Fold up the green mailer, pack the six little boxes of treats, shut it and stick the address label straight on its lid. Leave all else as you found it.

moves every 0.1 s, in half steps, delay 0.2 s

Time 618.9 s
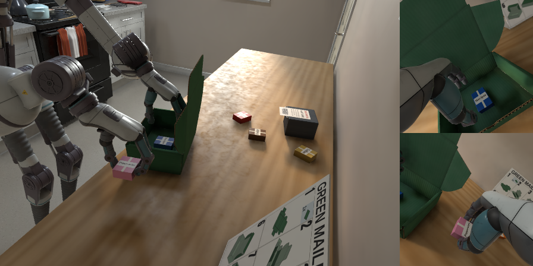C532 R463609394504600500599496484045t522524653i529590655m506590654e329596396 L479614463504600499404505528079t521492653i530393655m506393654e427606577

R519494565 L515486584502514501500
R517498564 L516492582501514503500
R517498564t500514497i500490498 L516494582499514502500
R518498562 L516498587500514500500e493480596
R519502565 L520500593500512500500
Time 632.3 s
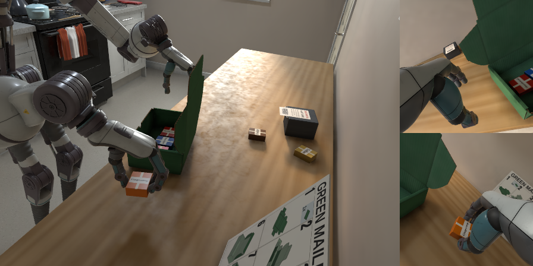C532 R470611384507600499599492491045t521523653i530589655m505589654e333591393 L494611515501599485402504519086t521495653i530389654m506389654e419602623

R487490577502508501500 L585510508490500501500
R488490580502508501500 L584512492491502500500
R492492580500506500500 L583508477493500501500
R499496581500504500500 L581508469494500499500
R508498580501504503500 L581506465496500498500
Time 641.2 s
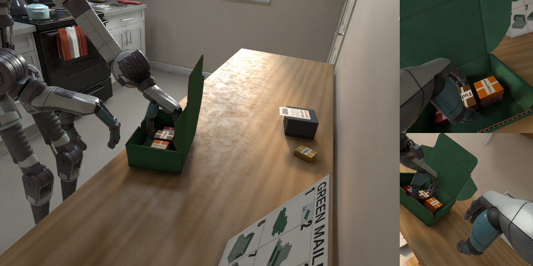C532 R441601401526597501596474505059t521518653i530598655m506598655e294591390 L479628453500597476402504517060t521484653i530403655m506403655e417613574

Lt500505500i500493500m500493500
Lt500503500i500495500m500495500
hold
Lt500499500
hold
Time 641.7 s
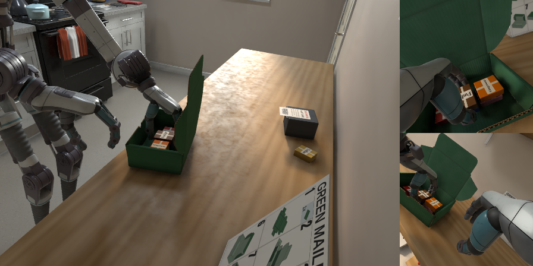C532 R441601401526597501596474505059t521518653i530598655m506598655e294591390 L479628453500597477402504517070t521487653i530397655m506397655e417613574

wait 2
L501470503t500502500i500498500m500498500
L502440505t500506500i500494500m500494500
L503420515t500508500i500492500m500492500e529478498
L501424528
L496444553
L493470576
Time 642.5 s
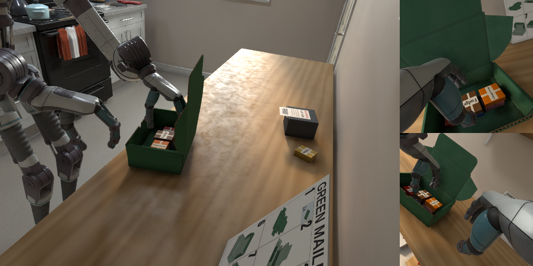C532 R441601401526597501596474505059t521518653i530598655m506598655e294591390 L479613456500597476402504517085t521494653i530389655m506389655e422610575

L490490588
L489496590e491502582
L494500590
L501500590
L512500586
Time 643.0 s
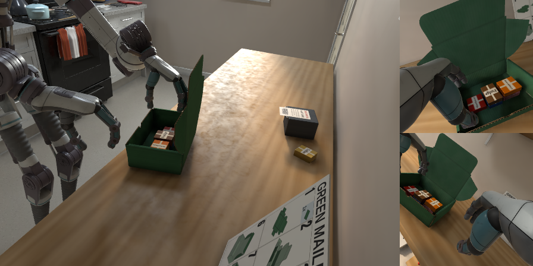C532 R441601401526597501596474505059t521518653i530598655m506598655e294591390 L477608481500597476402504517086t521495653i530389655m506389655e420610594

L522504585
L528506586502502501500e491480582
L531506585502504501500
L537506582503508499500
L543510576501510498500
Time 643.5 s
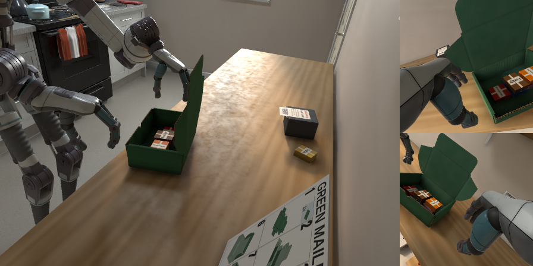C532 R441601401526597501596474505059t521518653i530598655m506598655e294591390 L483609501500597477402504519086t521495653i530389655m506389655e416607616

L558508564501512498500
L571508550503514499500
L584506535504516497500e528462527
L587508520502518496500
L588508503502518496500
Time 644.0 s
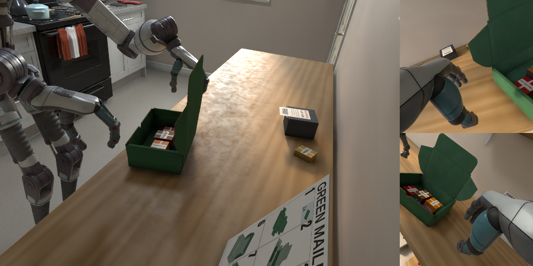C532 R441601401526597501596474505059t521518653i530598655m506598655e294591390 L502612518498598480406505533086t521495653i530389655m506389655e419598630

L585508483502518496500
L584506468502518496500
L581506460502518496500
L580506455502518496500
L577508451502518496500
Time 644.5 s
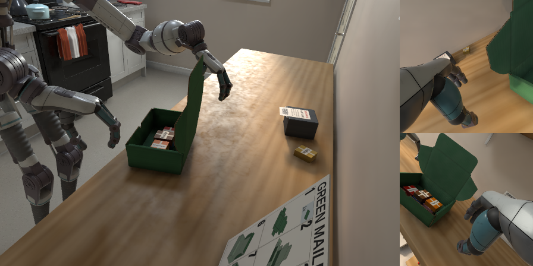C532 R441601401526597501596474505059t521518653i530598655m506598655e294591390 L522613513497598482412506547086t521495653i530389655m506389655e431592621

L576508453501518494500
L573508451501518494500
L572510448502516496500
L572510444502516496500
L567510436503514495500
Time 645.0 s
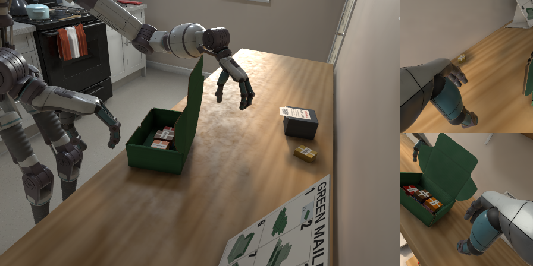C532 R441601401526597501596474505059t521518653i530598655m506598655e295591390 L544616499496599485422506563086t521495653i530389655m506389655e443585602

L561510431503512495500
L553510424502510496500
L546510420502508496500
L538510418
L533510420
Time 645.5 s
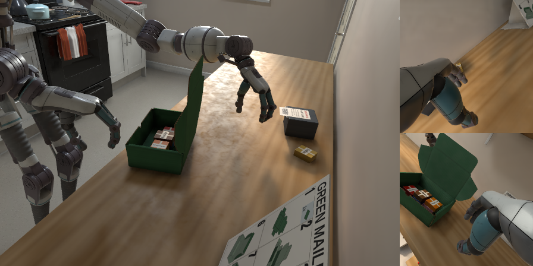C532 R441601401526597501597474505059t521518653i530598655m506598655e295591390 L559618483496599487429507570086t521495653i530389655m506389655e453575576

L528510429499500497500
L521508441
L510506465
hold
L498500499501500498500
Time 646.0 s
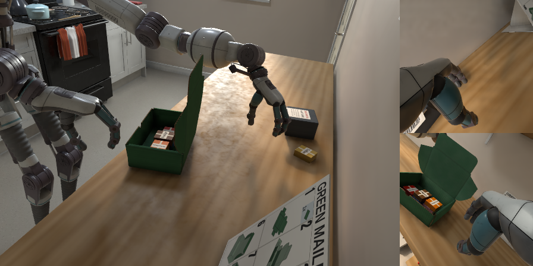C532 R441601401526597501596474505059t521518653i530598655m506598655e294591390 L565620467497599487430507571086t521495653i530389655m506389655e455564555

hold
hold
hold
L499500497
L499500497
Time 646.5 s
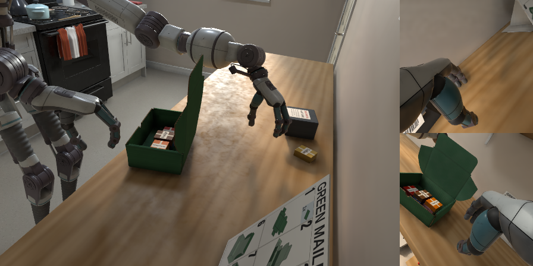C532 R441601401526597501596474505059t521518653i530598655m506598655e294591390 L565620467498599487430508571086t521495653i530389655m506389655e455564555

L499500497
hold
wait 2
B504500500
B515500500
B531500500
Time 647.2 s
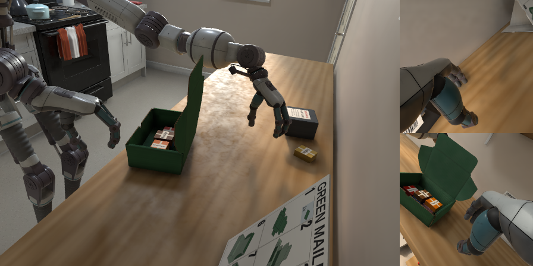C532 R441601401526597501596474505059t521518653i530598655m506598655e295591390 L565620466498599487430508571086t521495653i530389655m506389655e456564555

B545500500
B554500500
B557500500
B554500501
B545500501
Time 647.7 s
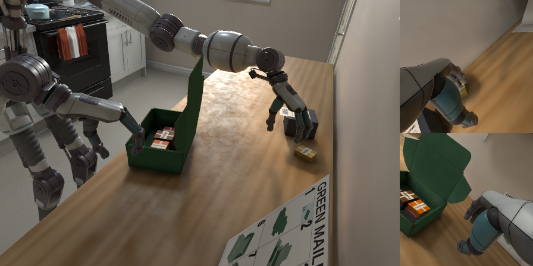C532 R464601392526597501597474505059t521518653i530598655m506598655e316591381 L588621457498599487430507571086t521495653i530389655m506389655e477565546

B531500500
B515500499
hold
hold
hold
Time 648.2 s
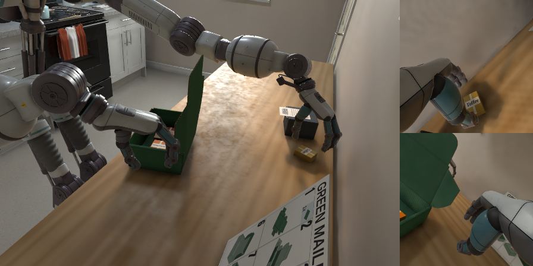C532 R477601386526597501597474505059t521518653i530598655m506598655e330591376 L601621452497599487430507571086t521495653i530389655m506389655e491564540

hold
hold
hold
hold
hold
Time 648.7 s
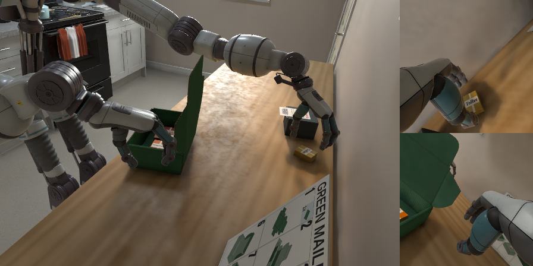C532 R477601386526597501597474505059t521518653i530598655m506598655e330591376 L601621452497599487430507571086t521495653i530389655m506389655e490564541

hold
L501512498
L503526499
L503530499
L501528498
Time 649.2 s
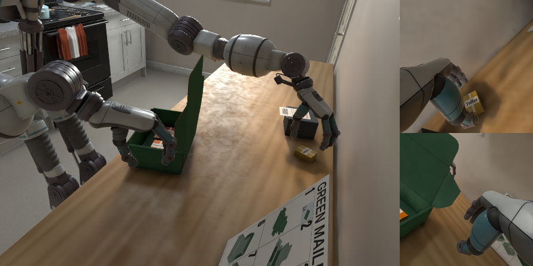C532 R476601387526597501596474505059t521518653i530598655m506598655e330591376 L601623452498599487430508571086t521495653i530389655m506389655e490564540

L501526498
L501528498
L501528498
L501528498
L502518501
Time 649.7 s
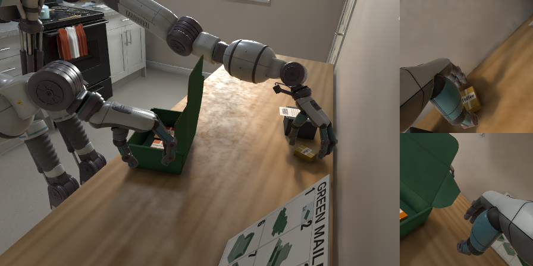C532 R476601387526597501596474505059t521518653i530598655m506598655e330591376 L601630451497599487430508571086t521495653i530389655m506389655e489564535

L500506500
hold
hold
R500500500
hold
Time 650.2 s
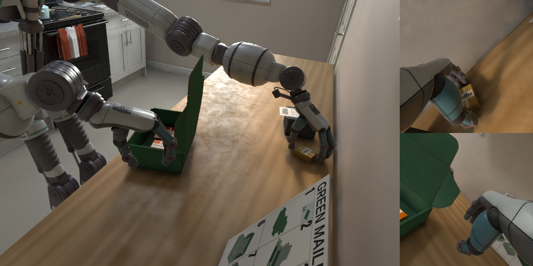C532 R476601387526597501596474505059t521518653i530598655m506598655e330591376 L601633451498599487430508571086t521495653i530389655m506389655e489564534

L502500501
hold
L502498501
hold
hold
hold
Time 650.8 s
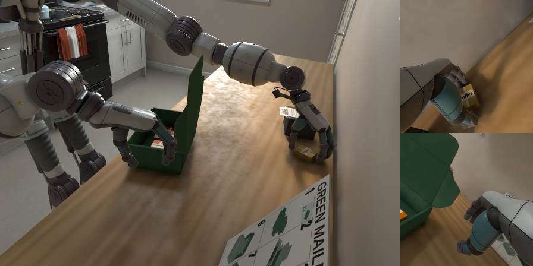C532 R476601387526597501596474505059t521518653i530598655m506598655e330591376 L601632451498599487430508571086t521495653i530389655m506389655e489563534

Lt500494500i500503500m500503500
Lt500493500i500505500m500505500
Lt500493500m500505500
Lt500495500i500505500m500505500
Lt500495500i500505500m500505500
Lt500496500i500505500m500505500
Lt500496500i500505500m500505500
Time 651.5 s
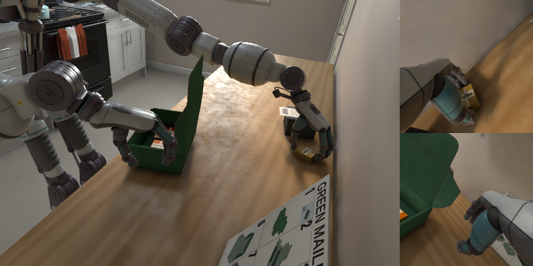C532 R476601387526597501596474505059t521518653i530598655m506598655e330591376 L601632451498599487430508571070t521486653i530396655m506396655e489563534

Lt500496500i500505500m500505500
Lt500496500i500505500m500505500
Lt500497500i500505500m500506500
Lt500499500i500501500m500501499
Lt500493499i500503499m500501499
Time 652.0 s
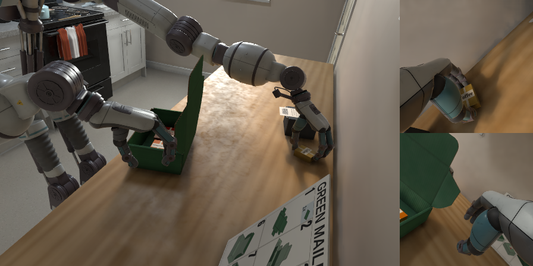C532 R476601387526597501596474505059t521518653i530598655m506598655e330591376 L601632451498599487430508571059t521483653i530403655m506403655e489563534

Lt501487499i500507499m500503499
Lt501486498i500508499m500504499
Lt501486498i500509499m500506499
Li500510499
hold
Lt501486499
hold
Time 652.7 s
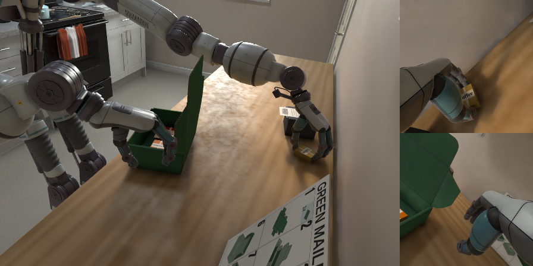C532 R476601387526597501596474505059t521518653i530598655m506598655e330591376 L601632451498599487430508571057t522481653i530404654m506403654e489563534

hold
L497484505
L492468510
L492460514
L491460513
L491462513
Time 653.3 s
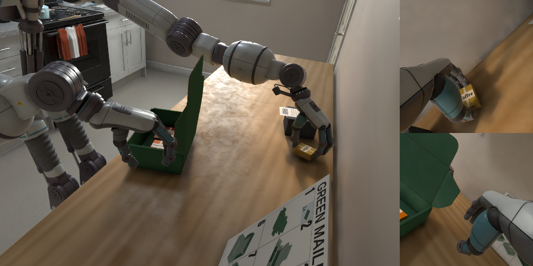C532 R477601386526597501596474505059t521518653i530598655m506598655e330591376 L600628453498599487430508571057t521481653i530404654m506403654e489567540

L491466511
L497478505
L500490500
hold
L500500500
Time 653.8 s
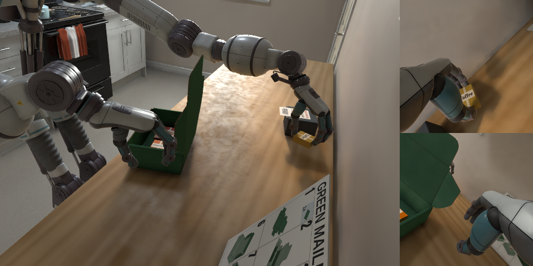C532 R476601387526597501596474505059t521518653i530598655m506598655e330591376 L599620455498599487430508571057t521481653i530404654m506403654e490568546

B499500500
B491500500
B478500500
B462500500
B450500500
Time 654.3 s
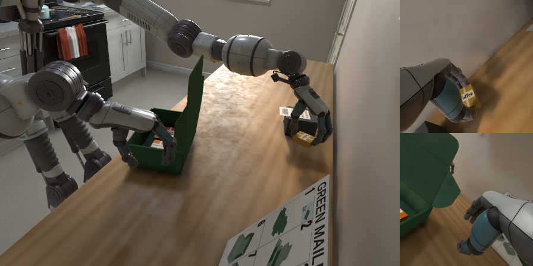C532 R475602387525597501597475505059t521518653i530598655m506598655e326591377 L597621456497599487430507571057t521481653i530404654m506403654e486568547

B444500500
B444500500
B449500500
B460500500
B475500500
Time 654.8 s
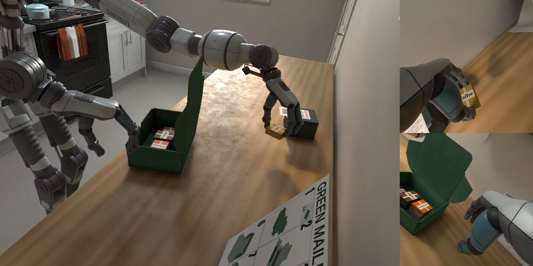C532 R448600398526596501596474505059t521518653i530598655m506598655e300591388 L570619467498599487430508571057t521481653i530404654m506403654e460568558

hold
hold
hold
hold
hold
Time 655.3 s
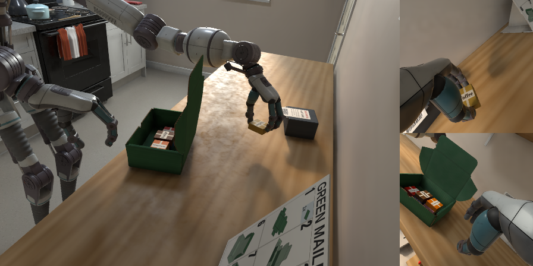C532 R441601401526597501596474505059t521518653i530598655m506598655e294591390 L563620470498599487430508571057t521481653i530404654m506403654e454568560

hold
L497496501t500485498i500509499
hold
hold
hold
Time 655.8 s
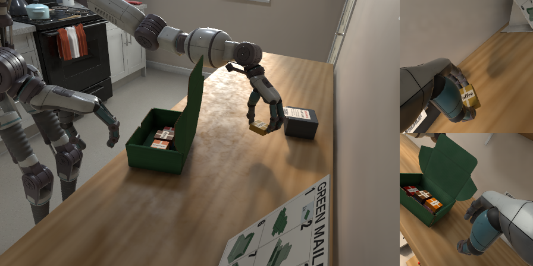C532 R441601401526597501596474505059t521518653i530598655m506598655e294591390 L563620470498599487430508571057t521481653i530404654m506403654e454568560

R520490493508500502500 L486494526
R541480484518498505500 L473488554
R555478480525498509500 L467490573
R558480482527498508500 L464490574499498502500
R556482481529498509500 L457490574499494502500
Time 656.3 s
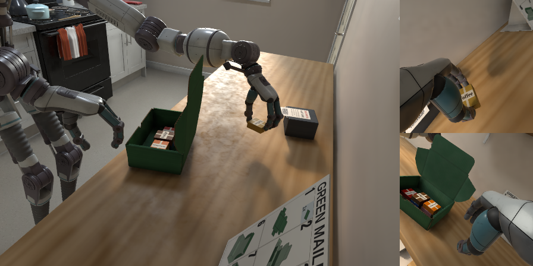C532 R446598399523597510597476503059t521518653i530598655m506598655e304590388 L559618477498599487430508571057t521481653i530404654m506403654e452575573

R555482480531498510500 L447488571499490502500
R553482483532498508500 L441486566501488503500
R553486486532498508500 L438488562501486503500
R555488487531498510500 L433490555501484503500
R557492488531498510500 L429492550501484503500
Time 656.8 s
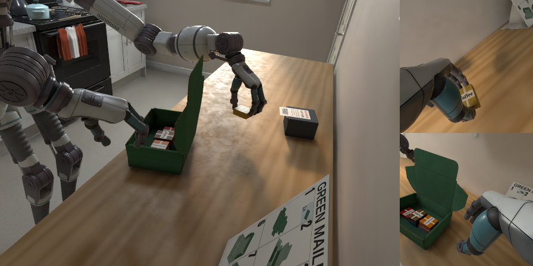C532 R461593396514592538599484500059t521518653i530598655m506598655e325588389 L546615495499599487424508565057t521481653i530404654m506403654e444586597

R556494490531498510500 L428492545499482502500
R555496491531498510500 L426492544499482502500e462520566
R558496493529498509500 L424492543501482503500
R561500497527498508500 L423492540501482503500
R560502503526500507500 L422494537501480503500
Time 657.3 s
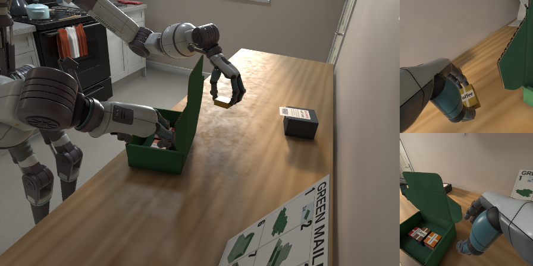C532 R476591394505577564600494500059t521518653i530598655m506598655e348585393 L528612508502599486415509551057t521481653i530404654m506403654e433593615

R557500509521500507500 L421494536502480501500
R554498518511500504500 L417492523502482501500
R548498529 L415490510501482503500
R532500541 L415492492501482503500
R521502548 L419492476502482501500
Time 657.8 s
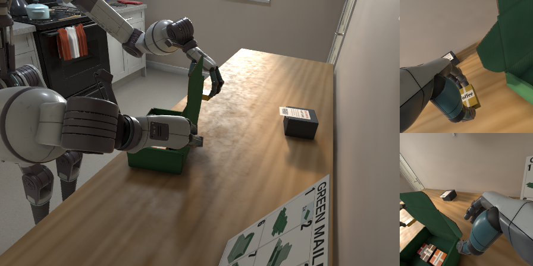C532 R492590398499564577600500501059t521518653i530598655m506598655e365580399 L504610516504599486406508534057t521481653i530404654m506403654e421598625

R519506549 L425494459502484501500
R522506544 L433494443502486501500
R520504538 L449494431502488501500e507522429
R517504532 L461496421502490501500
R509502516 L466496420501494503500
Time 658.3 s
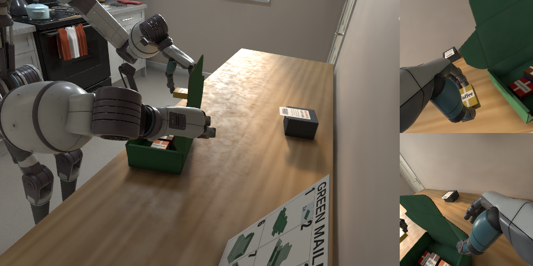C532 R498591410500564576600500500059t521518653i530598655m506598655e368583403 L486608504506599487402508520057t521481653i530404654m506403654e418606614

L469498419
L479500418e515506424
R500498500 L492502416t502485498i499509499
L507508417
L515516424
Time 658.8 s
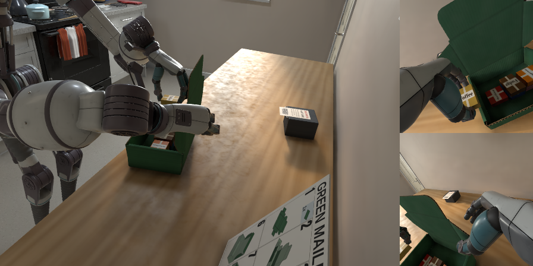C532 R499591412500564576600500500059t521518653i530598655m506598655e369583404 L480608485505599488402507517057t521481653i530404654m506403654e421609592

L514536441
L505556462e489510483
L499562481
L498554495
L499544502
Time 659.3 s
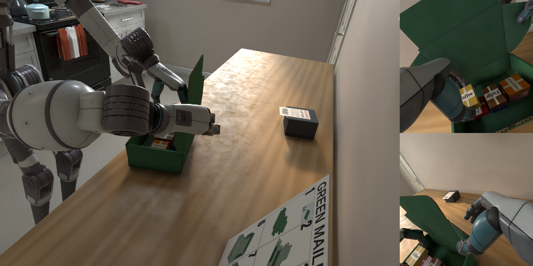C532 R499592412500564576600500500059t521518653i530598655m506598655e369584404 L482617469504599488402506517057t522481653i529404654m506403654e421610582

L501534503
L500520500
L500508500
hold
hold
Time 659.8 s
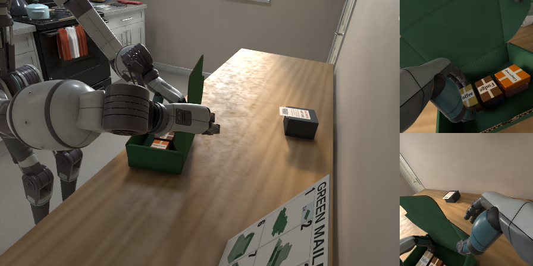C532 R499591412500565576600500500059t521518653i530598655m506598655e369583404 L482626468505599488402507517057t522481653i529404654m506403654e418612583

Lt500489499i500507500m500504500
Lt500496500i500502500m500501500
Lt500501500i500500499m500500499
Li500499500m500499500
Lt500501500m500499500
Li500499500m500499500
Lt500503500i500497500m500497500
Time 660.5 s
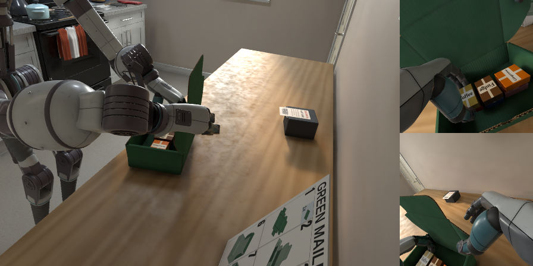C532 R499591413500564576600500500059t521518653i530598655m506598655e369584404 L482626468505599488402507517061t522483653i529401655m505401654e418613583

Lt500506500i500495500m500495500
Lt500505500
Lt500502500i500498500
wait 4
L497474501
L496448503e520486493
